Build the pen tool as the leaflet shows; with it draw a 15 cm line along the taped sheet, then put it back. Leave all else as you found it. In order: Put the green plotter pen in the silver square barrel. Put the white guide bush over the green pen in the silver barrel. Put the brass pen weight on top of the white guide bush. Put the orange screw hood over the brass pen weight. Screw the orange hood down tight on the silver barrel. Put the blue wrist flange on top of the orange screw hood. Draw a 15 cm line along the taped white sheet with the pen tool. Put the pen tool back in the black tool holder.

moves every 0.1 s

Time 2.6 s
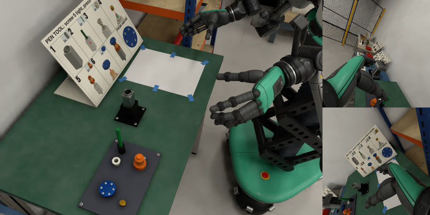C551 R526660463439529426430525567096t515488623i521606624m504606625r487607622l472604602e613697530 L527618355408535516522513597096t515512623i521394624m504394625r487393622l472396602e618675343

hold
R500492500
R500481500
R500468500
R500460500e469488487
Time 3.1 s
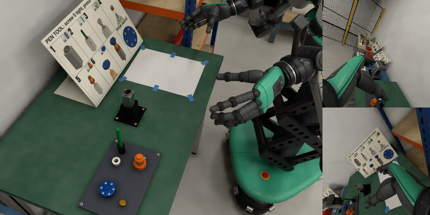C551 R526652463439529426430525567096t515488623i521606624m504606625r487607622l472604602e608696528 L527618356408535516522513597096t515512623i521394624m504394625r487393622l472396602e618675343

R500456500e465483485
R501456499e463478488
R501459500e463474496
R500464500e468474499
R500475501e479482498
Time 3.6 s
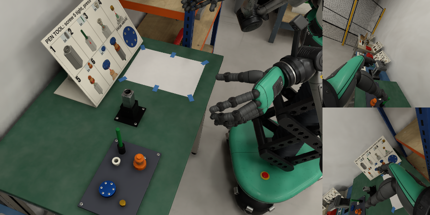C551 R526632463439529426430524567096t515488623i521606624m504606625r487607622l472604602e590685523 L527618356408535516522513597096t515512623i521394624m504394625r487393622l472396602e618675343

R500488500e491492498
hold
hold
hold
R500497500e503501493 L501496500e496502505
R501490500e507500482 L502490500e490503515
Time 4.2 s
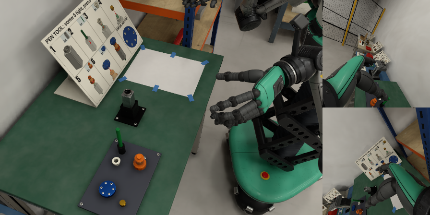C551 R526629463439529426430524567096t515488623i521606624m504606625r487607622l472604602e588683522 L527617355408535516522513597096t515512623i521394624m504394625r487393622l472396602e617675344

R502482500e512494475 L502482500500500501500e487499522
R502475500e514488472 L502475500e486493525
R502471500500500501500e513482471 L501470501e484487525
R501473500e512481475 L500472501e486484523
R500477500e512481481 L499477501e491484519
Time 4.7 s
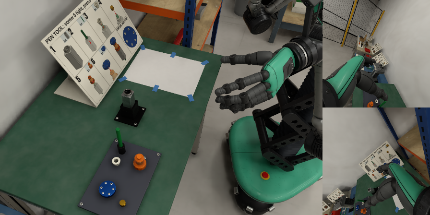C551 R527616463439528426430524567096t515488623i521606624m504606625r487607622l472604602e594676508 L528604355407534516522513597096t515512623i521394624m504394625r487393622l472396602e610671355

R499480500e511481485 L499480501e496485517
R499480500e511481486 L500480500e496484517
R500479500e511480485 L500479500e495484518
R500480500e511480484 L500479500e495483519
R500480500500500499500e512480483 L499480501e495483520
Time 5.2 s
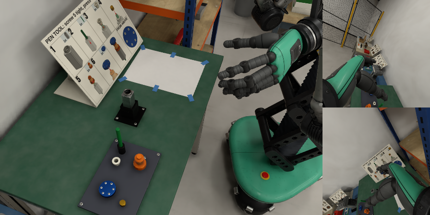C551 R526606463439528426430524567096t515488623i521606624m504606625r487607622l472604602e599667501 L528594355407534516522513597096t515512623i521394624m504394625r487393622l472396602e607662364

R499482500e513480481 L499481501e495484523
R499485500e516481480 L499484501500500499500e497485526
R499492500e518488480 L499492500e497491527
Re512495484 L499498500e497498520
Le498502510
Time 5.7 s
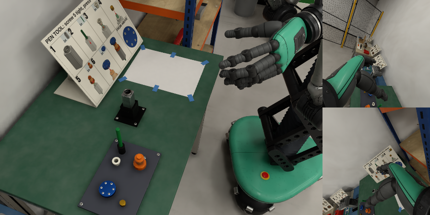C551 R526601463439529426430524567096t515488623i521606624m504606625r487607622l472604602e607659492 L528589356408535516522513597096t515512623i521394624m504394625r487393622l472396602e605657376

hold
hold
hold
hold
B500504495
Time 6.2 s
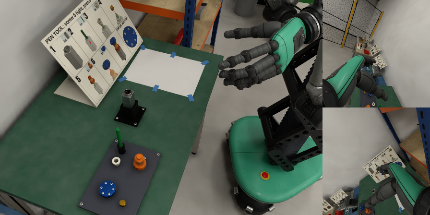C551 R526601463439529426430524567096t515488623i521606624m504606625r487607622l472604602e607659491 L527589356408535516522513597096t515512623i521394624m504394625r487393622l472396602e605657376

B499511485
B499521473
B499529463
B500536454
B500542445
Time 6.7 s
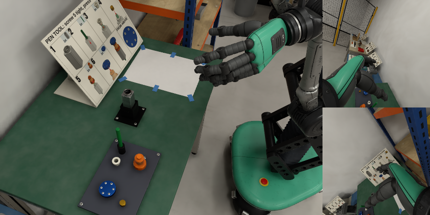C551 R528601464432529432437524574096t515488623i521606624m504606625r487607622l472604602e611659484 L518589358410535525531513594096t515512623i521394624m504394625r487393622l472396602e597657370

R499500499 B500548438
B500552432
B501555428
B501557426
B501557427
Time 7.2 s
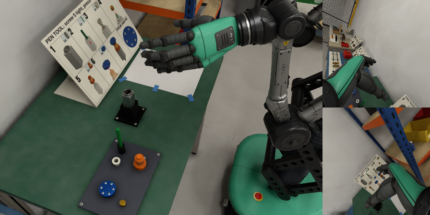C551 R532601467417529452458524588096t515488623i521606624m504606625r487607622l472604602e617659467 L495589367419535548555513583096t515512623i521394624m504394625r487393622l472396602e577657360

B500555429
B500552433
B500547439
B500541446
B500535455
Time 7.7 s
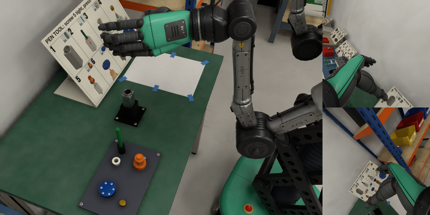C551 R536601468409529472478524595096t515488623i521606624m504606625r487607622l472604602e619659450 L478589378432535564571513569096t515512623i521394624m504394625r487393622l472396602e556657354

B500528464
B500519475
B499510487
hold
hold
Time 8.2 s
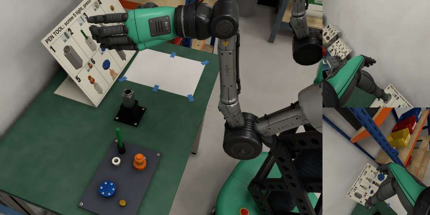C551 R536601469407529477484524596096t515488623i521606624m504606625r487607622l472604602e619659444 L474589382436535568575513565096t515512623i521394624m504394625r487393622l472396602e548657353

hold
hold
hold
hold
hold
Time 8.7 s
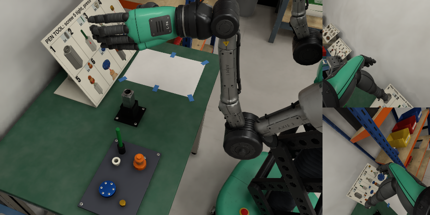C551 R537601469407529477484524596096t515488623i521606624m504606625r487607622l472604602e619659444 L474589382436535568575513565096t515512623i521394624m504394625r487393622l472396602e548657353

hold
hold
Li499500500m500508500r500503501
Li497500500m500530494r500525500l501510505
Li495500500m501553474r501555484l504540505
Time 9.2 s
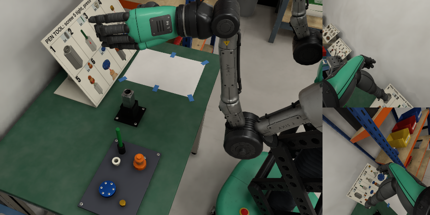C551 R537601469407529477484524596096t515488623i521606624m504606625r487607622l472604602e619659444 L474589382436535568575513565092t515512623i519394624m504416622r487411623l473402606e548657353

Li495500500m502550454r502558458l507562483
Lm502528458r502536447l506550456
Ll503522457
Ll500502475
Lm500501498r500500496l500500494
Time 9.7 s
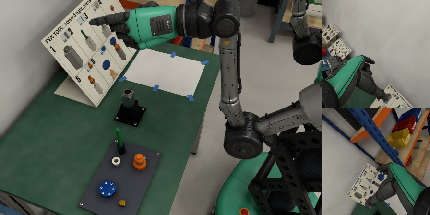C551 R537601469407529477484524596096t515488623i521606624m504606625r487607622l472604602e619659444 L474589382436535568575513565072t515512623i515395624m506456575r490460567l478461562e549657353

Ll501500498
L500501500t500498501i500508502l501499498
L501510498499499499500t500493502i500513502l500499498
L501522496499497497500t500488501i500516501
L501535493498496494500t500487501i500512500
L501545491497494493500i500509500
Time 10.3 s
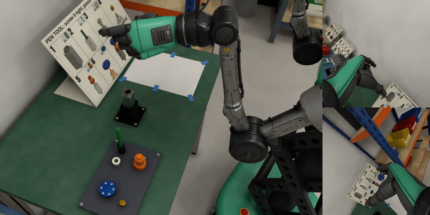C551 R537601469407529477484524596096t515488623i521606624m504606625r487607622l472604602e619659444 L474597381435539565574511567052t515501626i515412625m506457574r490460566l478461560e553661351

L501554490496493492500e533521486
L501560489496493491500t500496498e537520482
L502563488496492490500t500499500i500500499e534516474
L502563488496492490500t500494500i501509499m500500499r500500499l501500499e532512473
L501563488495492490500t500499500i500499500m500499500r501500500e530510480
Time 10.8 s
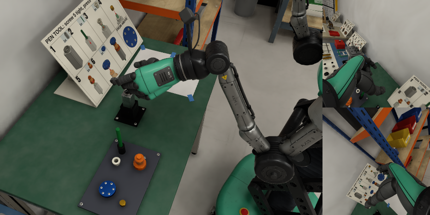C551 R537601469407529477484524596096t515488623i521606624m504606625r487607622l472604602e619659444 L475624376434551555567505574043t515495625i515417625m506457574r490460566l478461560e571670341

L501563489495492490500t500498499i500498500e527507484
L501563489495491489500t500501499i500497500e522504482
L500563489495491489500t500497500i500499500e517501483
L497558492496493492500m500501500e514501490
L493553497497496494500r499500500e511502498
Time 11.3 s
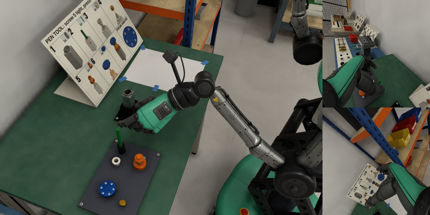C551 R537601469407529477484524596096t515488623i521606624m504606625r487607622l472604602e619659444 L475659369438567540555501584039t515490624i515417625m506456574r491460566l479461559e582672334

L489541503499498497500e504502503
L488530506e499501504
L491516505e497500503
hold
L500499500500500500500
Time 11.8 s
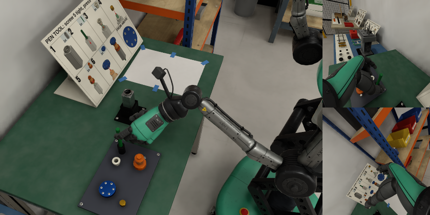C551 R537601469407529477484524596096t515488623i521606624m504606625r487607622l472604602e619659444 L470673371439569538553500585038t515489625i515417625m506457574r490460566l479461559e582672335

hold
hold
hold
L495503501500499500500
L491507501t500498500i500503500
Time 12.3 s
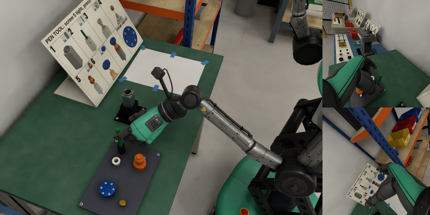C551 R537601469407529477484524596096t515488623i521606624m504606625r487607622l472604602e619659444 L469673371439569538553500585038t515489625i515417625m506457574r490460566l479461559e582672335

L489509502500499501500t500493500i500509500
L490509502t500489500i500512500
L492508503t500489500i500512500
L495506503t500490500i500505500
Lt500497500i500504500
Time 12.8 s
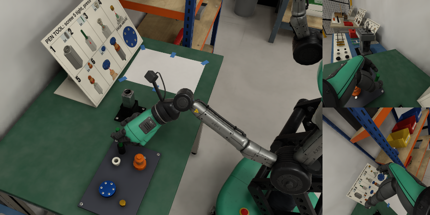C551 R537601469407529477484524596096t515488623i521606624m504606625r487607622l472604602e619659444 L465677372438569538552500585018t515477625i515431625m506457574r490460566l479461559e580672337

Lt500496500
L500499500t500498499i500505499
Lt500498500i500502500
Lt500496500i500504500
L500500500
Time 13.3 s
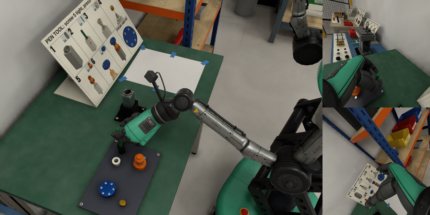C551 R537601469407529477484524596096t515488623i521606624m504606625r487607622l472604602e619659444 L465677372438569538552500585011t516472624i516435625m506457574r490460566l479461559e580672337

Lt500495500i500504500
Lt500496500i500504500
Lt499496500i500504500
Lt499496500i500505500
Lt499495500i500505500
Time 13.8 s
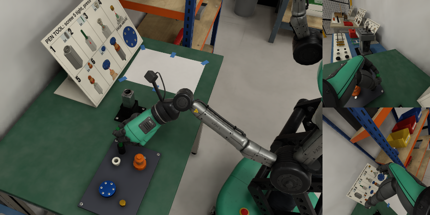C551 R537601469407529477484524596096t515488623i521606624m504606625r487607622l472604602e619659444 L465677372438569538552500585003t515466625i516440626m506457574r490460566l479461559e580672337

Lt500497500i500503500
Lt501495498i501505498m500500499
Lt501490496i502510496m500500497r500500497l500500498
Lt502486494i503514494
Lt501486495i502513495m500500497r500500497l501500497
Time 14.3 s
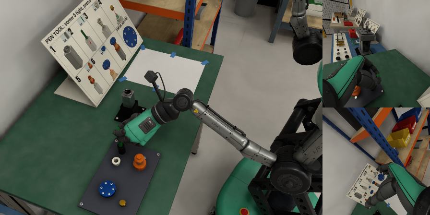C551 R537601469407529477484524596096t515488623i521606624m504606625r487607622l472604602e619659444 L465677372438569538552500585000t515464624i517443625m506457572r490460563l479461557e580672337

Lm500500497r500500497
Lm500500497l501499498
Lm500500497r500500497l500500498
hold
L500498500t502486496m500500497r500499497l500500498
L500491500
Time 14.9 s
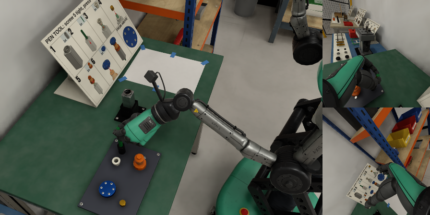C551 R537601469407529477484524596096t515488623i521606624m504606625r487607622l472604602e619659444 L465677372438569538552500585000t515464624i516443625m506456566r490460559l479460553e580672337

L500482500m500500497r500499498l500499498
L500470500
L500462502e484496503
L501457512500502500500m500499498r500499499l500499499e479494507
L502457525500505500500e476493513
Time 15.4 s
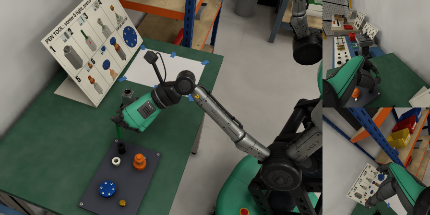C551 R537601469407529477484524596096t515488623i521606624m504606625r487607622l472604602e619659444 L465660375439569539554500584000t515464624i516442625m507456563r490459557l478459552e574671339

L503463538500509499500e477493518
L503470545500511500500r500499499e479493519
L503475549500513500500e481492520
L504477549500513500500e482492521
L504483546500509500500e486492522
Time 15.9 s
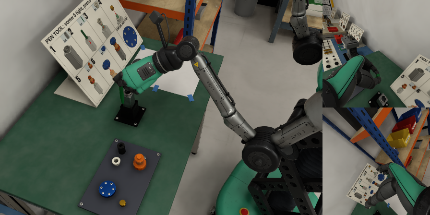C551 R537601469407529477484524596096t515488623i521606624m504606625r487607622l472604602e619659444 L467646398448569549569500572000t515464624i516442625m507455563r490458556l478458551e563667349

L504491542500505500500e490493521
L503499534e491493511
L503503525e490494501
L501503512e493497497
L500501504
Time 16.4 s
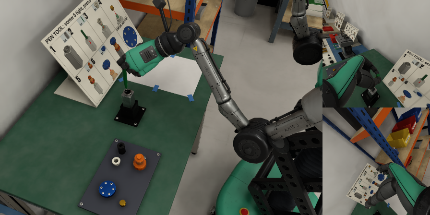C551 R537601469407529477484524596096t515488623i521606624m504606625r487607622l472604602e619659444 L468646411449569551571500571000t515464624i516442625m507455563r490458556l478458551e558664354

hold
hold
hold
L501504499502501498500
L501509499504501497500
L500516499
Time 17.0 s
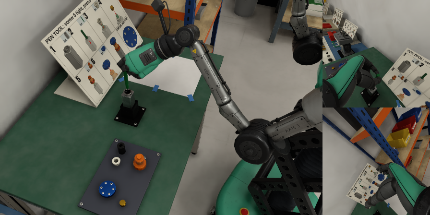C551 R537601469407529477484524596096t515488623i521606624m504606625r487607622l472604602e619659444 L468648411451569554571496570000t515464624i516442625m507455563r490458556l478458551e559664353

L500522499501500499500
L500529500
L501534500
L501537500e513507489
L501536500e511505489
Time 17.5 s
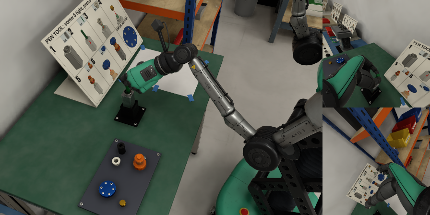C551 R537601469407529477484524596096t515488623i521606624m504606625r487607622l472604602e619659444 L468664411452569554571496570000t515464624i516442625m507455563r490458556l478458551e565668350

L500532499
L500527499
L501521500
L501515500
L500508500
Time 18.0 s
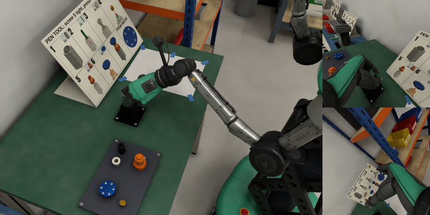C551 R537601469407529477484524596096t515488623i521606624m504606625r487607622l472604602e619659444 L469675411452569554571496570000t515464624i516443625m507455563r490458556l478458551e569669347

Lt503486495r499499500
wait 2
Lt501493498i501506498
Lt499500500i500501500r501500500
Lt500501500i500499500
Lt500502500i500499500
Lt500502500i500498500
Lt500502500i499497500
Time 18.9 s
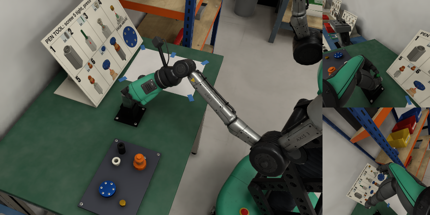C551 R537601469407529477484524596096t515488623i521606624m504606625r487607622l472604602e619659444 L468676411451569554571496570004t515467624i516441625m507455563r491457556l478458551e569669347

Lt500507500i499492500m500501504r500502503l500501501
Lr499501504l501502505
Lm500502505r499501503l500501504
Li500498500m500500506r500501506l500501503
Ll500500502
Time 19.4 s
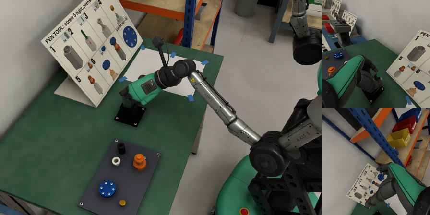C551 R537601469407529477484524596096t515488623i521606624m504606625r487607622l472604602e619659444 L468676411451569554571496570014t514474624i515432625m507457568r490459560l478460555e569669347

Lt501501500m500499504r500501505
L503495494l501500502
L509487483m500500502
L510488467499500499500t500506500i500495500l500500502
L506498451496501497500t500510500i500490500e509501464
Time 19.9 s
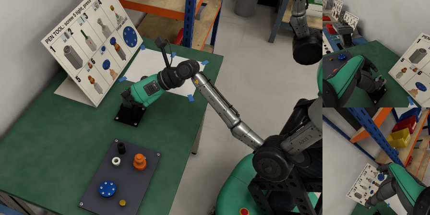C551 R537601469407529477484524596096t515488623i521606624m504606625r487607622l472604602e619659444 L470673407451569554571496570016t515475624i515431625m507457573r490460566l479461558e571670343

L500511440494501496500m499500501e508498458
L495519437492501495500e508495458
L493523437491501494500l501501501e507493462
L493524437491501493500t500501500e506491464
L493527441491501494500e506491468
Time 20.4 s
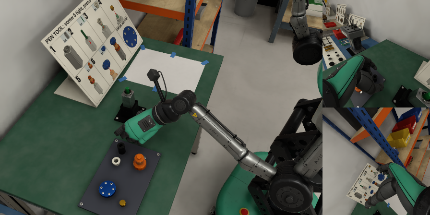C551 R537601469407529477484524596096t515488623i521606624m504606625r487607622l472604602e619659444 L469682374460580544573498569030t515484624i515422625m506457574r490460566l479461560e575667323

L490531447493500495500e505491475
L489534462495500497500
L488533482
L491525497
L495512502
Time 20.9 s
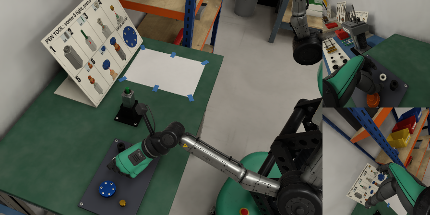C551 R537601469407529477484524596096t515488623i521606624m504606625r487607622l472604602e619659444 L464698358464585539573500568031t515485624i515422625m506457574r490460566l479461560e576665317

hold
hold
hold
hold
L498506503t500497500i500503500
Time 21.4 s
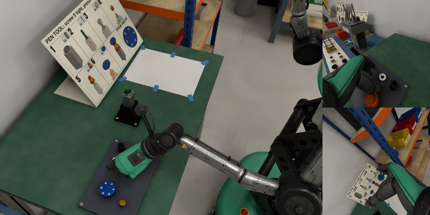C551 R537601469407529477484524596096t515488623i521606624m504606625r487607622l472604602e619659444 L464698358464585538573500568031t515485624i515422625m506457574r490460566l479461560e576666318

L496512505t500495500i500505500
L495515506499500499500t500495500i500505500
L494514505t500499500i500501500
L495512505500500500500t500495499i500506499m500500499r500500499l500499499
L497510504t500499500i500502500m501500500r500499500
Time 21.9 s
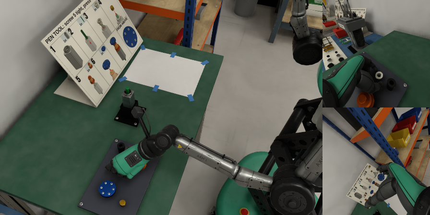C551 R537601469407529477484524596096t515488623i521606624m504606625r487607622l472604602e619659444 L461705361464585538573500568023t515480624i515427625m506457574r490460566l479461560e574666321

Lt500498500i500503500r500499500
L499501501t500494499i500506499m500500499r500500499l500500499
Lt499500500i499500500m500500501r500501500l500501501
Lt500497500i500503500
Lt500498501i500503501r500500501
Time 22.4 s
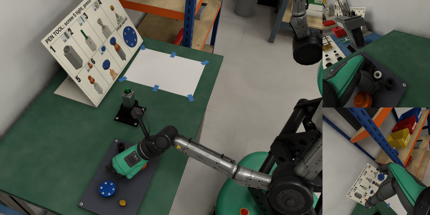C551 R537601469407529477484524596096t515488623i521606624m504606625r487607622l472604602e619659444 L461706361464585538573500568018t515476624i515430625m507457574r490460566l479461560e574667322

hold
Lt500496500i500505500
Lt500495500i500506500
Lt499495500i500506500
Lt500496500i501506500
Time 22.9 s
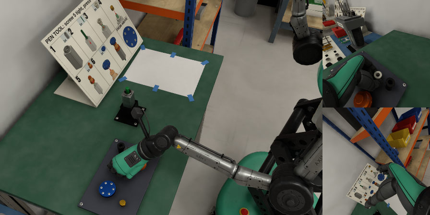C551 R537601469407529477484524596096t515488623i521606624m504606625r487607622l472604602e619659444 L461706361464585538573500568008t515470625i515438626m507457575r490460566l479461560e574667322

Lt500499499i501503499
Lt500494498i501507498m500500499r500500499l500499499
Lt500490497i501510496m500500497r500500497l501500497
Lt500493498i500506498l501500497
Lt500494499i500504499m500500497r500500497l501500497
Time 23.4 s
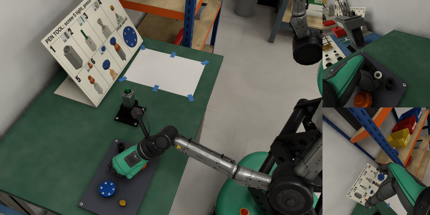C551 R537601469407529477484524596096t515488623i521606624m504606625r487607622l472604602e619659444 L461706361464585538573500568007t515470624i516440625m507457572r490460564l479461557e574667322

Li501504499m500500497r500500497l500500497
Lm500500497l500499498
Lt501495499m500500497r500499498
L500498500
L500489500
